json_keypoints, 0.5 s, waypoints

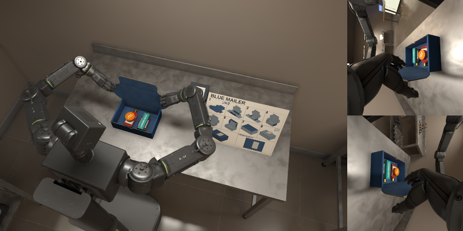R 573 -119 207, 41 40 -82, -69 72 1, 72, tips 12 -3 105, 18 82 105, 4 81 105, -10 82 102, -23 79 90. L 551 239 207, 45 -35 -82, 59 80 -1, 72, tips 13 3 105, 18 -82 105, 3 -82 105, -11 -82 102, -24 -82 89. Base. Camera -162 -439 1444, 46 19 -87, 37 -93 0
{"right": {"points": [524.4, -167.1, 305.4, 604.8, -152.7, 206.2, 541.3, -85.9, 207.2], "thumb": [12.4, -3.3, 104.5], "index": [18.0, 81.8, 105.3], "middle": [3.5, 81.2, 105.3], "ring": [-10.2, 82.0, 102.2], "little": [-22.5, 79.4, 90.0]}, "left": {"points": [496.6, 281.3, 305.6, 578.5, 276.5, 206.6, 523.6, 202.3, 207.8], "thumb": [12.6, 3.2, 104.6], "index": [17.5, -81.9, 105.4], "middle": [2.9, -81.6, 105.3], "ring": [-10.6, -82.1, 102.4], "little": [-23.5, -81.6, 89.1]}, "base": [0.0, 0.0, 0.000]}

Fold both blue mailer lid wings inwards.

{"right": {"points": [528.9, -124.2, 290.7, 610.2, -110.5, 192.1, 546.8, -43.5, 192.3], "thumb": [12.5, -3.2, 104.6], "index": [18.0, 82.0, 105.2], "middle": [3.1, 82.1, 105.2], "ring": [-10.1, 82.1, 102.1], "little": [-23.2, 82.0, 88.7]}, "left": {"points": [506.4, 238.5, 290.9, 589.2, 234.6, 192.6, 534.6, 160.1, 193.0], "thumb": [12.7, 3.2, 104.6], "middle": [3.0, -81.7, 105.3], "ring": [-10.6, -82.2, 102.4], "little": [-23.5, -82.3, 89.1]}}
